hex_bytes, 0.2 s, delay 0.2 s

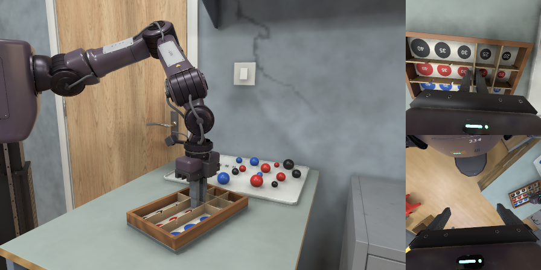R -492 -134 546, 0 100 0, 90 0 44, 110. L -9 305 641, 0 100 0, 66 0 75, 12. Base. Camera 336, 0 21 98, 100 -1 0

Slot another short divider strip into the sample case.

8008008008008008000008067FC77E80180180FE3A800800800
